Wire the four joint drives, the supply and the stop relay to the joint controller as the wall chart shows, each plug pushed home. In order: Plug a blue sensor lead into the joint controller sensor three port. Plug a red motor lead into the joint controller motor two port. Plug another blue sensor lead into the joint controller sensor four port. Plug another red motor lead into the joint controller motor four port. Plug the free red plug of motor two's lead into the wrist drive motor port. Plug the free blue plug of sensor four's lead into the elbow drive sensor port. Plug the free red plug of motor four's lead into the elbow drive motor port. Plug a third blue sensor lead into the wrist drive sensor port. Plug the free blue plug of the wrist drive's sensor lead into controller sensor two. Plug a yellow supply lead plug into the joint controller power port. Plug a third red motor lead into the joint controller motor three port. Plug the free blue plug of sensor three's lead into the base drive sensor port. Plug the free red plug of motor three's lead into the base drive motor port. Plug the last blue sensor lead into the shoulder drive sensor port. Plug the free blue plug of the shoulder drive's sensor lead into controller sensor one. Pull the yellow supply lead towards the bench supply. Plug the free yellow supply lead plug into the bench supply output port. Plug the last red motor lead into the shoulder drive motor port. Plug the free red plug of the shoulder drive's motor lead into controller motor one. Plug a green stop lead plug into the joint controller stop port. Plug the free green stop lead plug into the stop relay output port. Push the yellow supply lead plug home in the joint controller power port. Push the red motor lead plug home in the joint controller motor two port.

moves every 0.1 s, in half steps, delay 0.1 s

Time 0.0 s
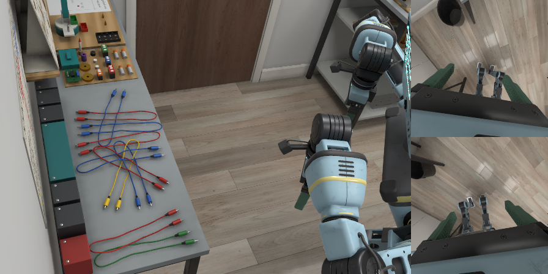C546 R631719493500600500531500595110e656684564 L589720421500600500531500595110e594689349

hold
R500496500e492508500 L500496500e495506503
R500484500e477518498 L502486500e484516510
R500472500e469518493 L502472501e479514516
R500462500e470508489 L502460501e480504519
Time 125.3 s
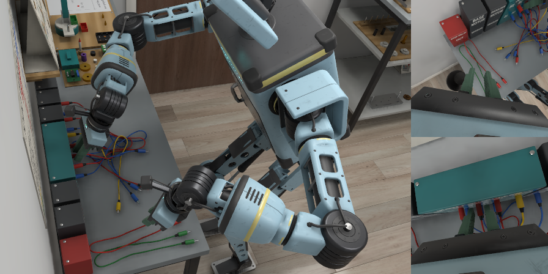C546 R435758464454587483465500594023e463705551 L493735403454587518536500593023e591693371

hold
R511480504 L493506530500516500500
R523458513 L488514562500536500500
R527446537500492500500 L484520590500550500500
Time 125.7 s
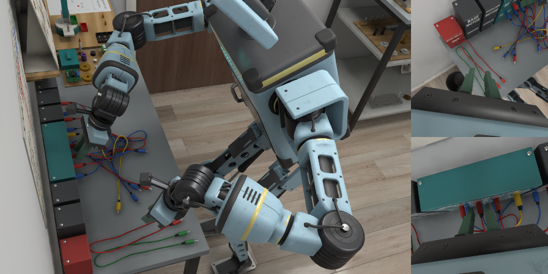C546 R437754466454587483465500594023e462703553 L492736410457587524548500588023e587695371

R525446565500484500500 L481524606500560500500e428526504
R516458591500476500500e484472607 L479526616500564500500e414528509
R507472609502470501500e493478631 L479526616500564500500e407528517
R503480616502468501500e506484641 L480524612500562500500e401528526
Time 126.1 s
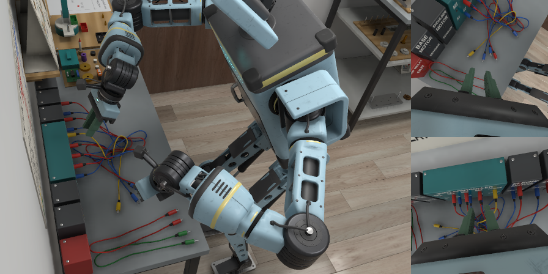C546 R441744484457587475450500586023e459698575 L487742434472587541583500556023e569701373

R503480616500466500500e518484643 L481524610500562500500e398530535
R503480616500466500500 L483524611500562500500e394530546
R503480616500466500500 L482524608500562500500e395526555
R503478616500468500500 L483524606500562500500e398522565
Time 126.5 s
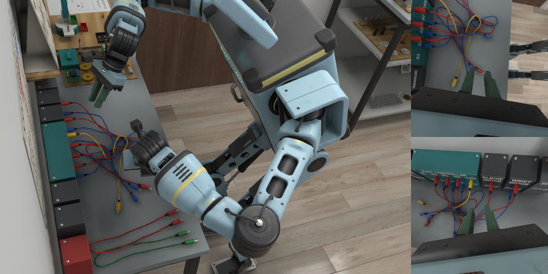C546 R441740509464587465430499571023e465694606 L483747458494587550599500512023e546707383

R501480613500468500500 L483526606500562500500e397520578
R501482603500470500500 L481522604500560500500e405516587
R502484594500474500500 L483524600500560500500e410512595
R502486577500478500500 L485536588500564500500e421512599
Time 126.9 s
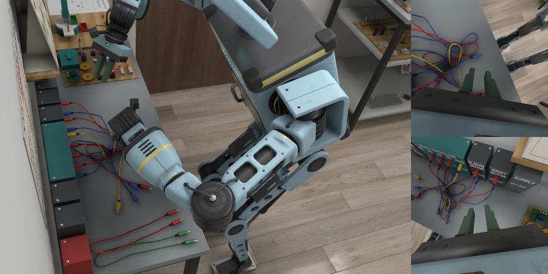C546 R442736533473586458415499553023e481691630 L479753482518587547593500465023e524711402

R501490556500484500500 L489546566500564500500
R500494530502492501500 L493546538500554500500
L497540514499540502500
L500524500499522502500
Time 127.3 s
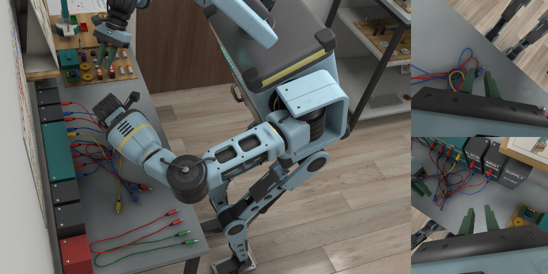C546 R442734541476587456412499547023e487690635 L477762492535587536572500430023e514714419

hold
hold
hold
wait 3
L504506501493500508503
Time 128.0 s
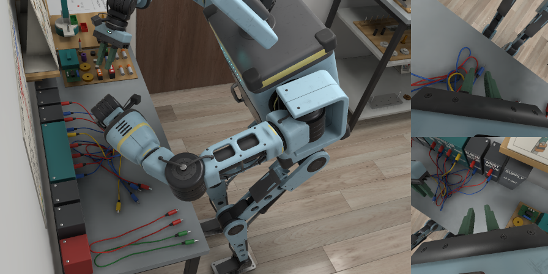C546 R442734540476587456412499547023e487690635 L478763491535587535569501428023e514714419

L506512502486498516500
L508514501481498518500
L510518502480498520500
L508528501483498517500
